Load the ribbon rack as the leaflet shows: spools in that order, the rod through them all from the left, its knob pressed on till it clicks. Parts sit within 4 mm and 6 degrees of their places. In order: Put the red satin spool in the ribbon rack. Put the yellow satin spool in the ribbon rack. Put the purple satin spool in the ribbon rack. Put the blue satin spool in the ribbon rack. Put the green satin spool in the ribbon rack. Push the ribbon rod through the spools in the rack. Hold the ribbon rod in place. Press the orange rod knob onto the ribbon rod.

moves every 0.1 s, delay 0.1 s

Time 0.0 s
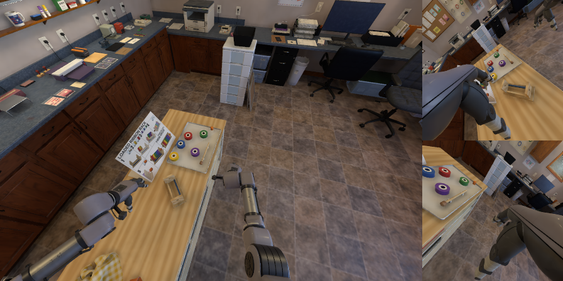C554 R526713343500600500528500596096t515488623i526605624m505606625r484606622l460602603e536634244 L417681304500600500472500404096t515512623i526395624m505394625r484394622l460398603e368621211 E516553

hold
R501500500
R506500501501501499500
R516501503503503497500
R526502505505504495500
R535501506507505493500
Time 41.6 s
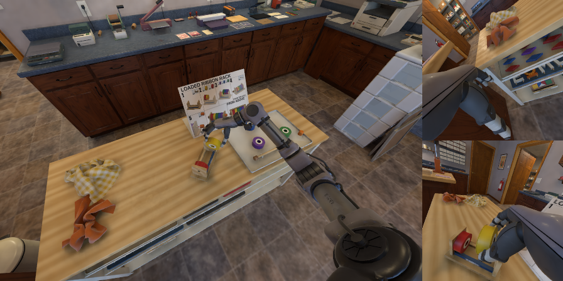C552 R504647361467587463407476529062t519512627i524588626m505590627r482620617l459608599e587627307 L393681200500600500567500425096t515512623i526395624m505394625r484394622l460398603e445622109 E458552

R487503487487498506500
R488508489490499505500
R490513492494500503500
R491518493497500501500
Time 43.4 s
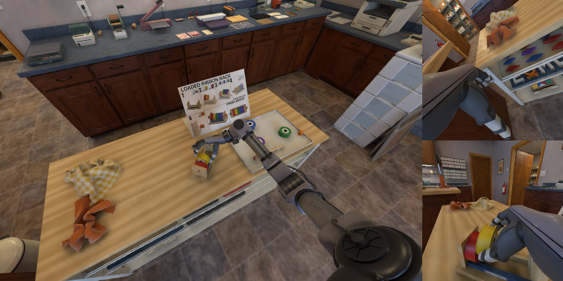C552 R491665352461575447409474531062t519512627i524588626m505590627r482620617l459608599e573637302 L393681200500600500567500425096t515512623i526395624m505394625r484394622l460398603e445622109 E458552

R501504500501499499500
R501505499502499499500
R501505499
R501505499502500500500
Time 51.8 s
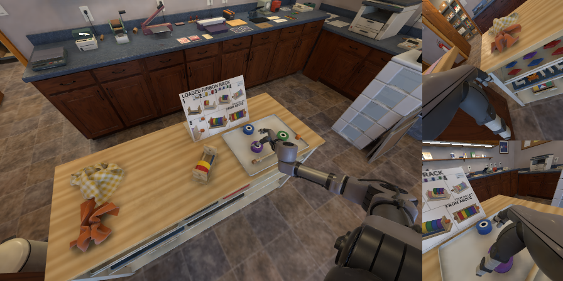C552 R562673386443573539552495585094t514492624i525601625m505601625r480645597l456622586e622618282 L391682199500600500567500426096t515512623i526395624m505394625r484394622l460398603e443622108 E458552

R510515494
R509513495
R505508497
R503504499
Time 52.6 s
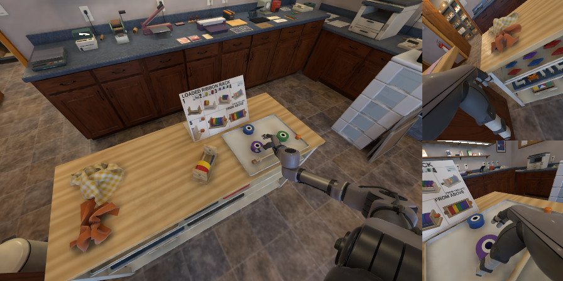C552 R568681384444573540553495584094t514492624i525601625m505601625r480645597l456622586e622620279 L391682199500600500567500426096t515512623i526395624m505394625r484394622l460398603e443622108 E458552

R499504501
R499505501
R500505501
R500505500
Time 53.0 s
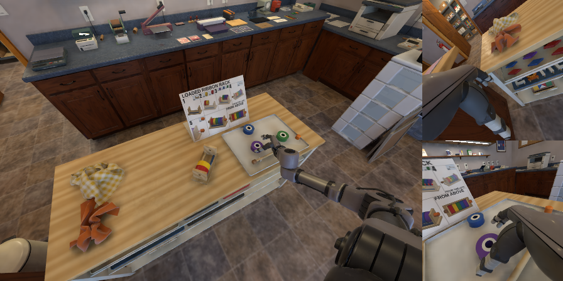C552 R567683384444573540553495584094t514492624i525601625m505601625r480645597l456622586e621623278 L391682199500600500567500426096t515512623i526395624m505394625r484394622l460398603e443622108 E458552

R500506500
R500506501
R499506502
R499505501
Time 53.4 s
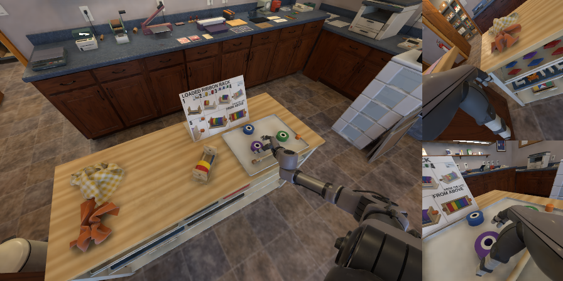C552 R567685384444573540553495585094t514492624i525601625m505601625r480645597l456622586e619626277 L391682199500600500567500426096t515512623i526395624m505394625r484394622l460398603e443622108 E458552

R499505500
R500505501
R499505501
R499505500
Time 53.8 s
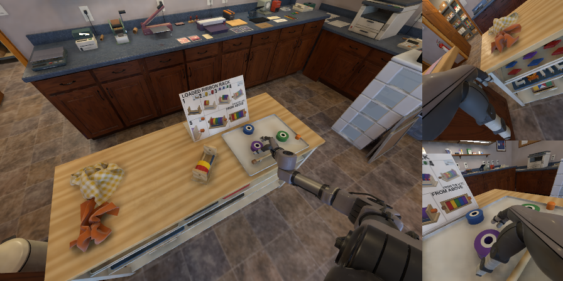C552 R567688385444573540553495584094t514492624i525601625m505601625r480645597l456622586e617628276 L391682199500600500567500426096t515512623i526395624m505394625r484394622l460398603e443622108 E458552

R499505499
R499506499
R499506500
hold
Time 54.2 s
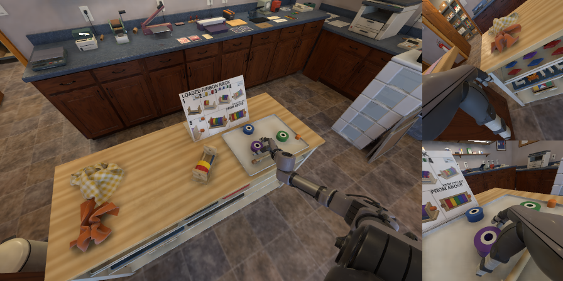C552 R567690384444573540553495584094t514492624i525601625m505601625r480645597l456622586e615631275 L391682199500600500567500426096t515512623i526395624m505394625r484394622l460398603e443622108 E458552

R500501500
hold
hold
Rt500502499i500496500m500494500
Rt501505500i499487502m500487500
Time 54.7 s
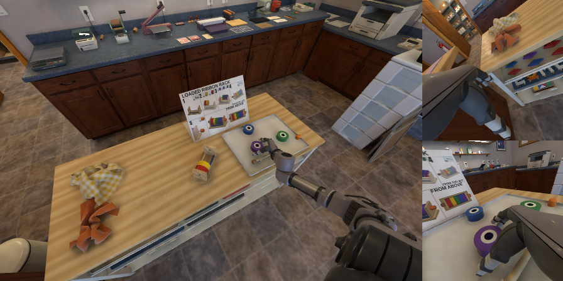C552 R566691384444573540553495584093t515493624i525601625m505601625r480645597l456622586e614632275 L391682199500600500567500426096t515512623i526395624m505394625r484394622l460398603e443622108 E458552

Rt502515503i499487502m500489501
Rt501512503i499487501m500491501
Rt501508502i499487500m500491501
Rt500503500i499487500m500491500
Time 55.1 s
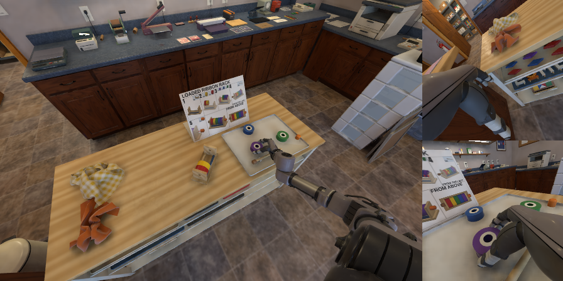C552 R566691384444573540553495584067t516505627i524586627m505587626r480645597l456622586e614632275 L391682199500600500567500426096t515512623i526395624m505394625r484394622l460398603e443622108 E458552

Rt499497499i499487499m500491500
Ri499487499m500491500
Ri499487498m500491499
Ri499488498m500491499
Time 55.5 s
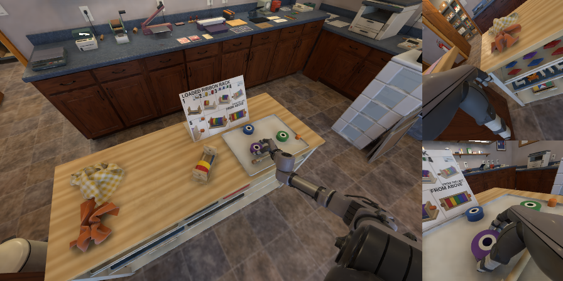C552 R566691384444573540553495584065t515498625i523578627m505578626r480645597l456622586e614632275 L391682199500600500567500426096t515512623i526395624m505394625r484394622l460398603e443622108 E458552

Ri499488498m500490498
Ri499488498m500490499
Rt501510500i499492499m500492499
Rt501515501i499490498m500491498
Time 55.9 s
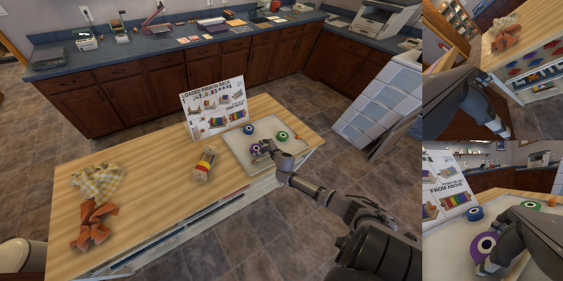C552 R566691384444573540553495584065t514491624i523571626m505571626r480645597l456622586e614632275 L391682199500600500567500426096t515512623i526395624m505394625r484394622l460398603e443622108 E458552

Ri499490498m500490497
Ri499489498m500489497
Ri499488497m500488496
hold
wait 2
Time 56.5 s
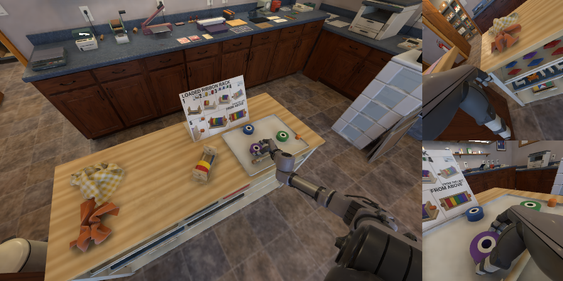C552 R566691384444573540553495584063t515493624i523572626m505571626r480645597l456622586e614632275 L391682199500600500567500426096t515512623i526395624m505394625r484394622l460398603e443622108 E458552

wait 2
R500496501
R499491501
R499484502
R498479502
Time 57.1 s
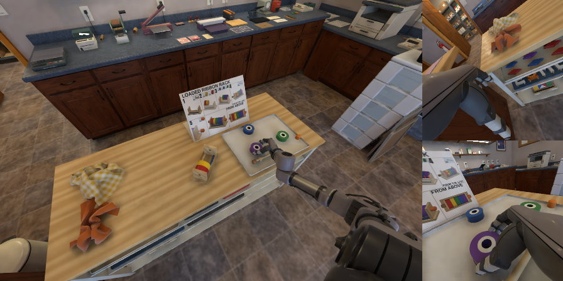C552 R567690385444573540553495584063t516493624i523572626m505571626r480645597l456622586e615630276 L391682199500600500567500426096t515512623i526395624m505394625r484394622l460398603e443622108 E458552

R496477503
R494478504501498498500
R490480504502495495500
R486483503503493492500
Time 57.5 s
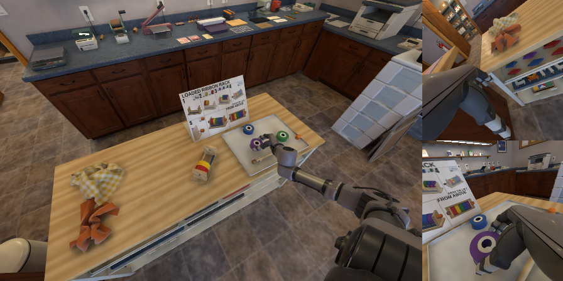C552 R565679386444573540552494585063t516493624i523572626m505571626r480645597l456622586e620623280 L391682199500600500567500426096t515512623i526395624m505394625r484394622l460398603e443622108 E458552

R482484502504491489500
R479484502505489488500
R479484502505489488500
R480484502505489487500
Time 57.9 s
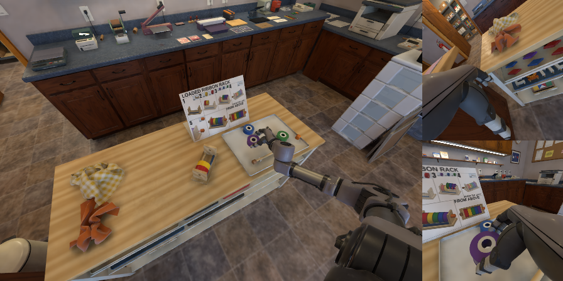C552 R558672387451579537539481590063t516493624i523572626m505571626r480645597l456622586e619622282 L391682199500600500567500426096t515512623i526395624m505394625r484394622l460398603e443622108 E458552

R480484501504490487500
R480484501504489487500
R481485500505489487500
R482486499505489487500
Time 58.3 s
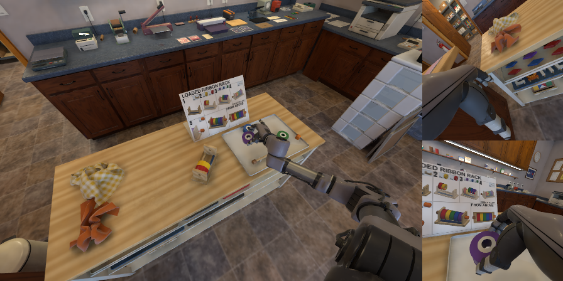C552 R549665387462585535518470593063t516493624i523572626m505571626r480645597l456622586e615625284 L391682199500600500567500426096t515512623i526395624m505394625r484394622l460398603e443622108 E458552

R481489496505489488500
R479492493505489487500
R479495491504489487500
R478496491504489487500
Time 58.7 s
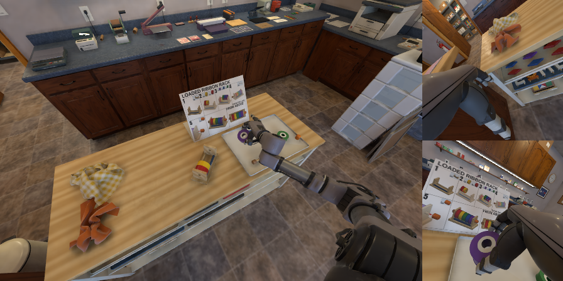C552 R542661386471589536499462592063t516493624i523572626m505571626r480645597l456622586e610630284 L391682199500600500567500426096t515512623i526395624m505394625r484394622l460398603e443622108 E458552

R480496490505489487500
R480496489505489487500
R479497490505489487500
R478499490504489488500
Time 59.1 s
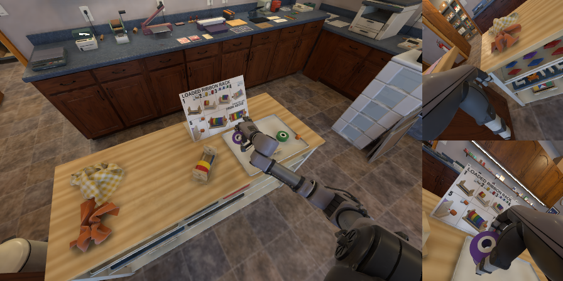C552 R532659381485591540472458586063t516493624i523572626m505571626r480645597l456622586e602637282 L391682199500600500567500426096t515512623i526395624m505394625r484394622l460398603e443622108 E458552

R478498490504489488500
R478497490505489487500
R479497490505489487500
R479497490504489487500
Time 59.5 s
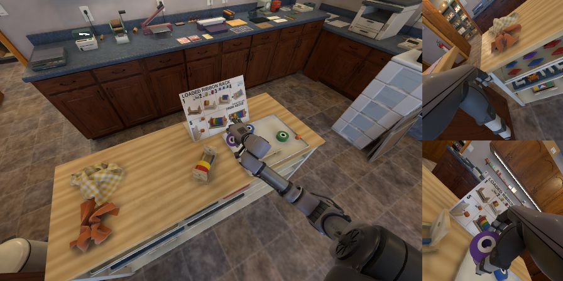C552 R523658377496590544450459577063t516493624i523572626m505571626r480645597l456622586e591645279 L391682199500600500567500426096t515512623i526395624m505394625r484394622l460398603e443622108 E458552

R479497490504489487500
R479498491505489487500
R480498490505489487500
R481498489504489487500
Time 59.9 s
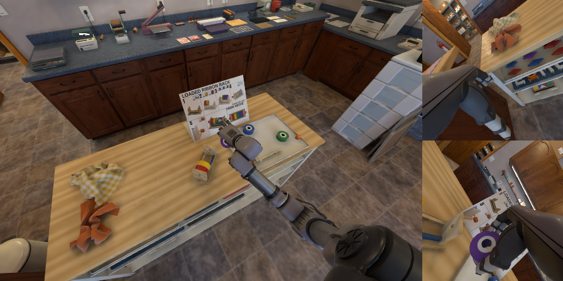C552 R514657373505586551431466564063t516493624i523572626m505571626r480645597l456622586e577651276 L391682199500600500567500426096t515512623i526395624m505394625r484394622l460398603e443622108 E458552

R481499489504489487500
R480500490505489487500
R480499490505489487500
R479499489504489487500
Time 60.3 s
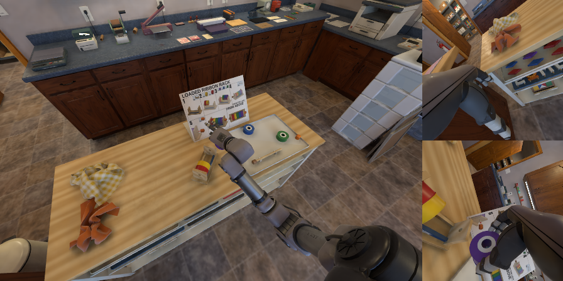C552 R506656369513580558416478549063t516493624i523572626m505571626r480645597l456622586e564655271 L391682199500600500567500426096t515512623i526395624m505394625r484394622l460398603e443622108 E458552

R481499489504490488500
R483501490504490489500
R486507494503492491500
R488512498502495494500
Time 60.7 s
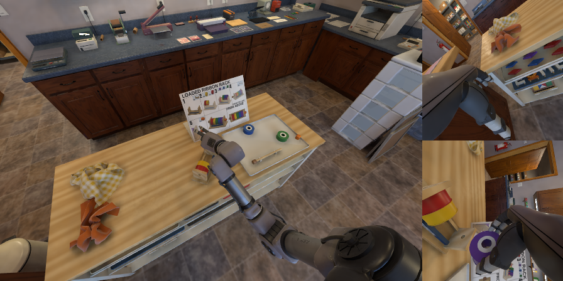C552 R497656364517573566406492533063t516493624i523572626m505571626r480645597l456622586e551656266 L391682199500600500567500426096t515512623i526395624m505394625r484394622l460398603e443622108 E458552

R491517500501497497500
R492520501501498498500
R493521501
R492521501500499499500
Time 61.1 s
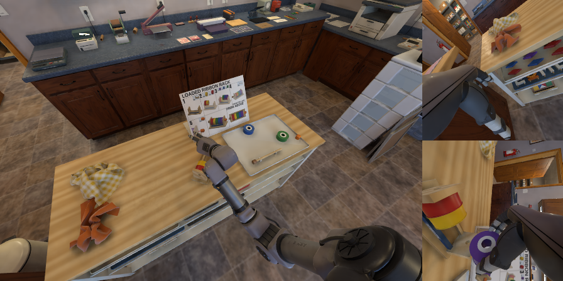C552 R493663364518570569404498528063t516493624i523572626m505571626r480645597l456622586e547656263 L391682199500600500567500426096t515512623i526395624m505394625r484394622l460398603e443622108 E458552

R494520501500499498500
R495519501501499498500
R496514502501499499500
R497509502
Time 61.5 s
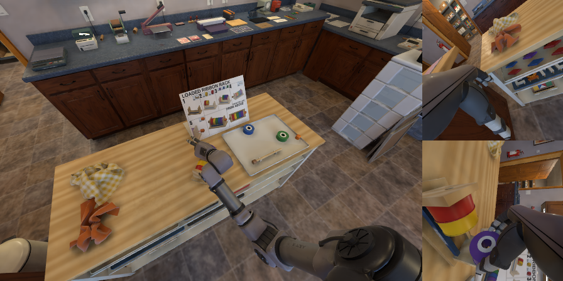C552 R490670364519570569404500527063t516493624i523572626m505571626r480645597l456622586e545656261 L391682199500600500567500426096t515512623i526395624m505394625r484394622l460398603e443622108 E458552

hold
hold
hold
hold
R500501500
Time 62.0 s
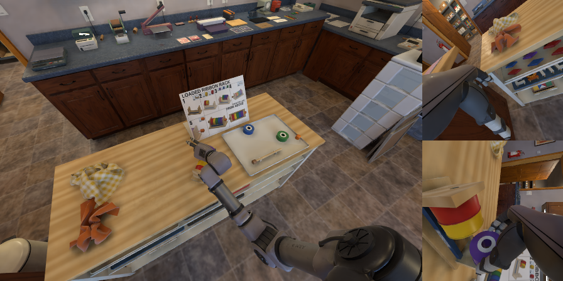C552 R489674365519569570403500526063t516493624i523572626m505571626r480645597l456622586e545656261 L391682199500600500567500426096t515512623i526395624m505394625r484394622l460398603e443622108 E458552

R500503502501499499500
R500504502502499499500
R501504502
R501504502501499500500
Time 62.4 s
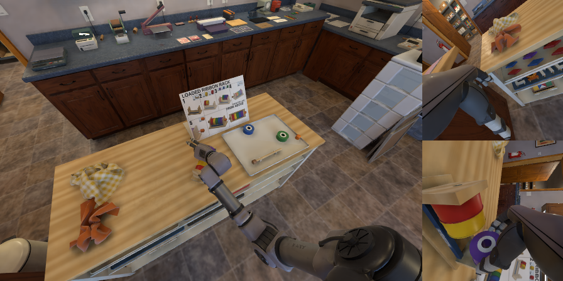C552 R489675366519568571403500525063t516493624i523572626m505571626r480645597l456622586e545656261 L391682199500600500567500426096t515512623i526395624m505394625r484394622l460398603e443622108 E458552

R500505502502499500500
R500505502502500499500
R500505502502500499500
R499504502502499500500
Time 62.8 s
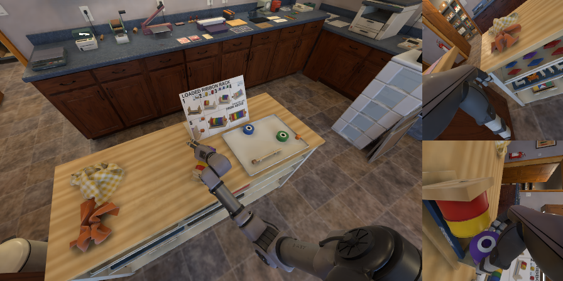C552 R490677367519566573403501524063t516493624i523572626m505571626r480645597l456622586e546657261 L391682199500600500567500426096t515512623i526395624m505394625r484394622l460398603e443622108 E458552

R500505502
R500505502501499499500
R500504502
R499503502
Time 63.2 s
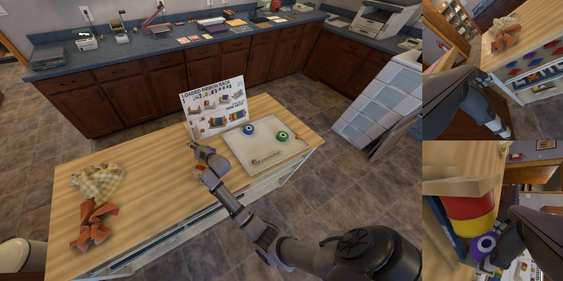C552 R489679368518564574403501523063t516493624i523572626m505571626r480645597l456622586e546657261 L391682199500600500567500426096t515512623i526395624m505394625r484394622l460398603e443622108 E458552

R500504502
R500503501
R500503500
R500503500
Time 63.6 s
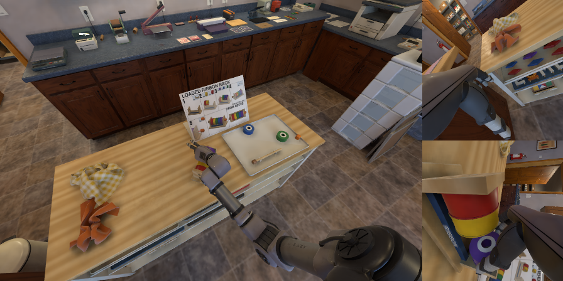C552 R489681368518564574403501523063t516493624i523572626m505571626r480645597l456622586e546657261 L391682199500600500567500426096t515512623i526395624m505394625r484394622l460398603e443622108 E458552

R500503500
R500502501
R500502501
R500502500
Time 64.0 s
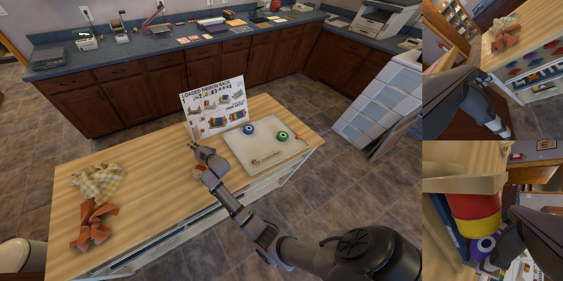C552 R489682368518564574403501523063t516493624i523572626m505571626r480645597l456622586e547657261 L391682199500600500567500426096t515512623i526395624m505394625r484394622l460398603e443622108 E458552

R500501500
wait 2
R501501500
R502502499
hold
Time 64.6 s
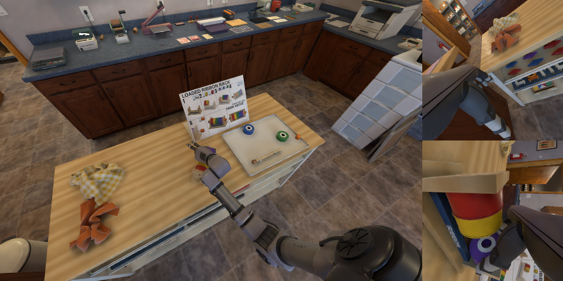C552 R490682368518564574403501523063t516493624i523572626m505571626r480645597l456622586e547657261 L391682199500600500567500426096t515512623i526395624m505394625r484394622l460398603e443622108 E458552

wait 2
Rt497493499i501512501m500509501
Rt498499500m500513502
Rt499503501i501513500
Rt499494497i501513499m500513501
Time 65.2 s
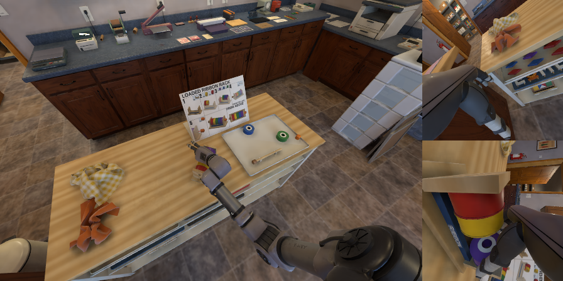C552 R490683368518564574403501523075t514489623i523580627m505578627r480645597l456622586e547657261 L391682199500600500567500426096t515512623i526395624m505394625r484394622l460398603e443622108 E458552

Rt498488495m500511500
Rt498486494m500510499
Ri500504500m500508498
Ri500504500m500507498
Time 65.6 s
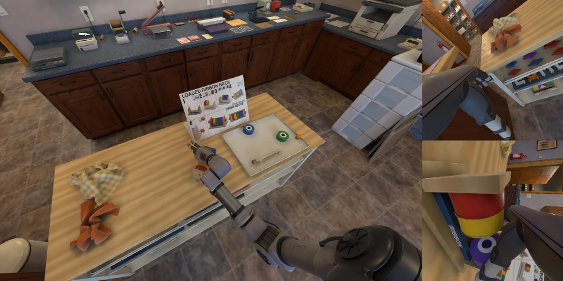C552 R490683368518564574403501523096t512480619i525593626m505592628r480645597l456622586e547657261 L391682199500600500567500426096t515512623i526395624m505394625r484394622l460398603e443622108 E458552

Rt500499499i500505500m500505498
hold
Ri500502499
hold
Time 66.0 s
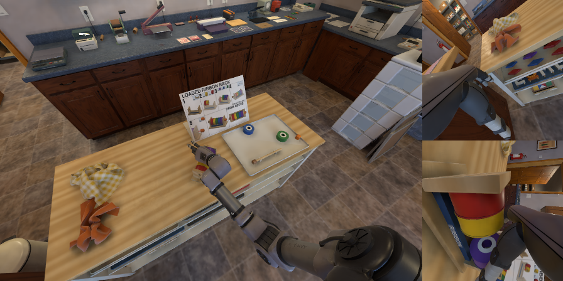C552 R490683368518564574403501523096t512476617i525599626m505599626r480645597l456622586e547657261 L391682199500600500567500426096t515512623i526395624m505394625r484394622l460398603e443622108 E458552

hold
R501496500i500501500
R502492499
R502487499
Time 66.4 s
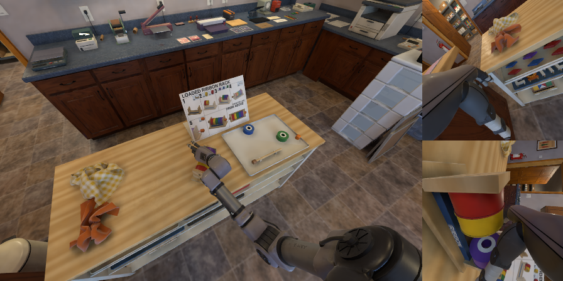C552 R490682368518564574403501523096t512476617i525599625m505600626r480645597l456622586e547657261 L391682199500600500567500426096t515512623i526395624m505394625r484394622l460398603e443622108 E458552

R502482499
R503479500
R503478500
R503477500500501501500
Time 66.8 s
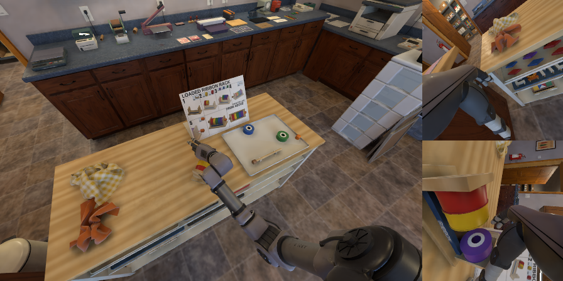C552 R491675368518564574403501523096t512476617i525600625m505600626r480645597l456622586e548657262 L391682199500600500567500426096t515512623i526395624m505394625r484394622l460398603e443622108 E458552

R504477500
R507480502499503504500
R511486505497506507500
R514492508496508510500
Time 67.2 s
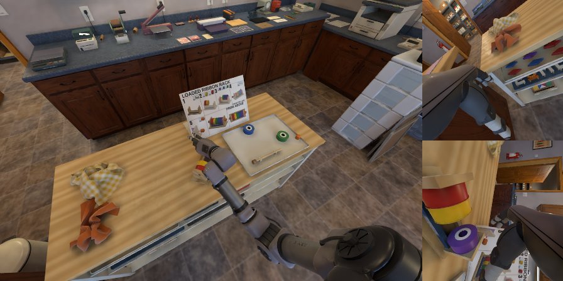C552 R493665368518565574403498525096t512476617i525600625m505600626r480645597l456622586e549656264 L391682199500600500567500426096t515512623i526395624m505394625r484394622l460398603e443622108 E458552

R515495509496509512500
R515496509496510513500
R515497508495511513500
R515497509495511513500
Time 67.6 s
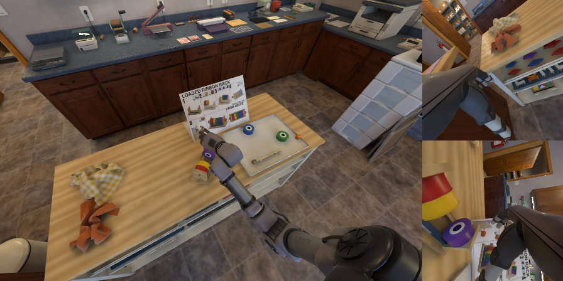C552 R499662371515573567409483539096t512476617i525600625m505600626r480645597l456622586e557656268 L391682199500600500567500426096t515512623i526395624m505394625r484394622l460398603e443622108 E458552

R515497509496510513500
R516497510496510513500
R516497510496510513500
R516498510496510513500
